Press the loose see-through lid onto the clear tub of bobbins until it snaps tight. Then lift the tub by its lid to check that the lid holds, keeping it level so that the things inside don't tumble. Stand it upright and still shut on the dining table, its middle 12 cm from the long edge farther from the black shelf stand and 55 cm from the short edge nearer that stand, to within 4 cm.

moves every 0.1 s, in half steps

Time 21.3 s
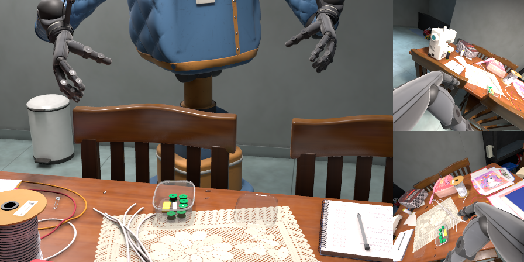C521 R435591575582554480456536418096t517487622i529606624m506607625r482607621e388583678 L569592631423558473453479586096t517513622i529394624m506393625r482393621e601594736

R500496503 L500498503
Rt500499499i500502499
Rt500492497i501509496m500505498r500502499
Rt500485493i502517490m500512493r499509495
Rt500480487i502520487m500520486r498516490
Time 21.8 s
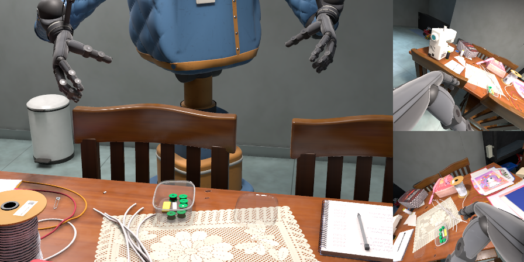C521 R435591575582554480456537418096t517480619i530613621m506612622r482610620e388582677 L569592631423558473453479586096t517513622i529394624m506393625r482393621e601594736

Rt500484488i502517486m500515488r498517488
R500498503m500510491
Rt500496496m500506495r499507494
Rr499505495
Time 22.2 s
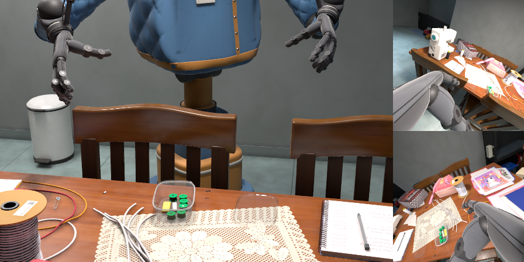C521 R435591575582554480456536418096t517464607i532629607m506629609r480627608e388583677 L569592631423558473453479586096t517513622i529394624m506393625r482393621e601594736

hold
hold
R501498498
R505500491497502497500
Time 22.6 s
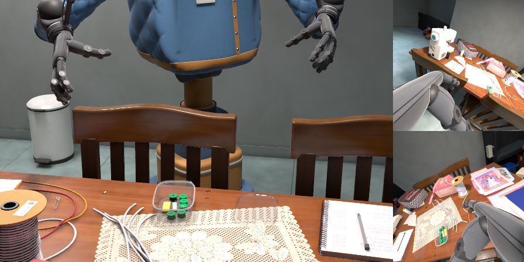C521 R435591575582554480456537418096t516463606i532630607m506631608r480630604e388583677 L569592631423558473453479586096t517513622i529394624m506393625r482393621e601594736

R508504484495504496500
R512508476494504498500
R516510472493504496500
R521510465491506495500
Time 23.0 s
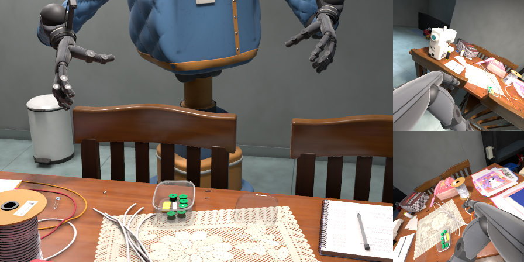C521 R438593569583551476455534418096t517463606i532630607m506631608r480630604e391585674 L569592631423558473453479586096t517513622i529394624m506393625r482393621e601594736

R526512459491506495500e519516471
R531514453490506497500e519516464
R538514448487506497500e525520461
R548512446485506496500e532520459
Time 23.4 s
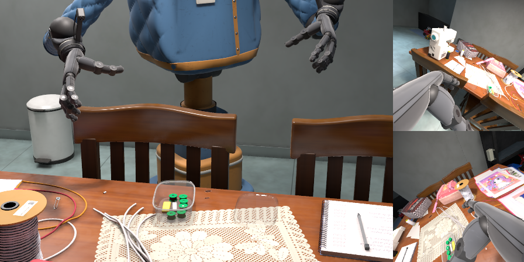C521 R445597558583546468452529417096t517463606i532630607m506631608r480630604e395589667 L569592631423558473453479586096t517513622i529394624m506393625r482393621e601594736

R554508444483504496500e534518456
R563506443481502497500e537518453
R573504443478500498500e539518447
R583498447476496501500e543514445
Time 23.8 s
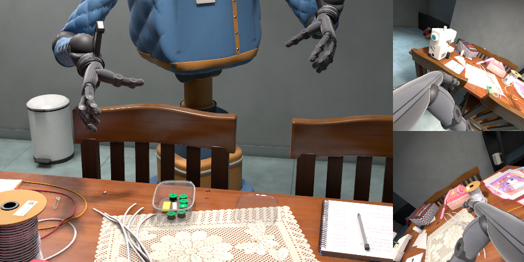C521 R459599545584538461452519414096t517463606i532630607m506631608r480630604e403593656 L569592631423558473453479586096t517513622i529394624m506393625r482393621e601594736

R592492449475494502500e546508442
R601484454471492504500e547504440
R608480460468488504500e548500439
R615472468466484506500e550496437
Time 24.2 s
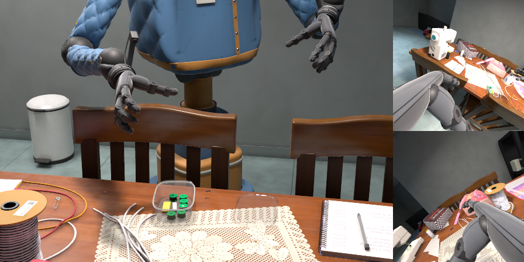C521 R481596534586532460458499409096t517463606i532630607m506631608r480630604e413594643 L569592631424558473453479586096t517513622i529394624m506393625r482393621e601594736

R620466477464480509500e550488437
R624464488463476511500e548482439
R623464498461472512500e548478439
R620466509460468516500e545474439
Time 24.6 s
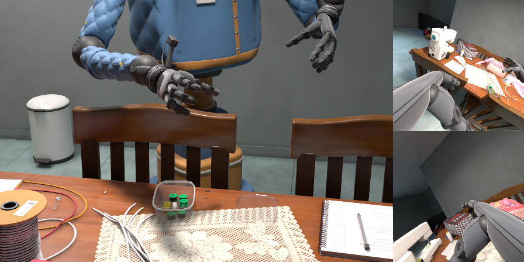C521 R508590531590528467476470408096t517463606i532630607m506631608r480630604e424590630 L569592631424558473453479586096t517513622i529394624m506393625r482393621e600594736

R615470518461466519500e543466442
R607474524462464521500e542462444
R599482531464462522500e539458447
R587494533465462526500e537456450
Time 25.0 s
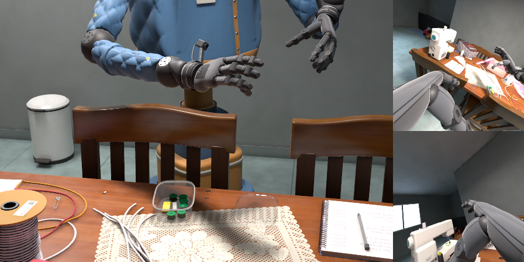C521 R532585536592535483507443418096t517463606i532630607m506631608r480630604e433583618 L569592631423558473453479586096t517513622i529394624m506393625r482393621e601594736

R571500533466462529500e534452453
R557508532468462533500e530450457
R539514528472464534500e528450461
R523522519475468536500e524450465
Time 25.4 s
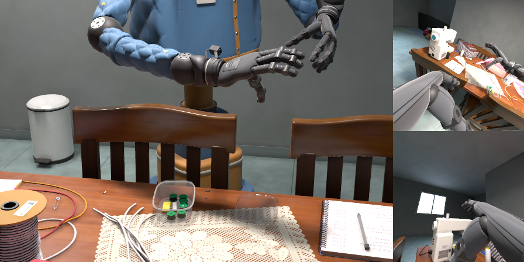C521 R545588543584554498542431441096t517463606i532630607m506631608r480630604e439572609 L569592631423558473453479586096t517513622i529394624m506393625r482393621e601594736

R508524512477470538500e523450469
R496526507481474539500
R484524500484478538500
R474522494485480537500
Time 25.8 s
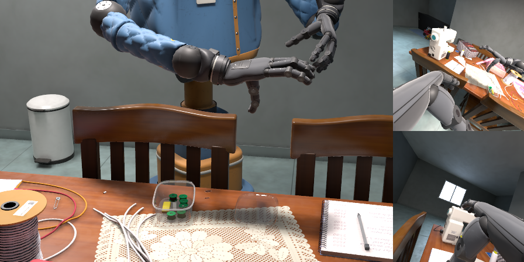C521 R545596544565576503571440463096t517463606i532630607m506631608r480630604e443562603 L569592631423558473453479586096t517513622i529394624m506393625r482393621e601594736

R468520489488484534500
R465516486489488532500
R465512486491492529500
R465506486492494525500
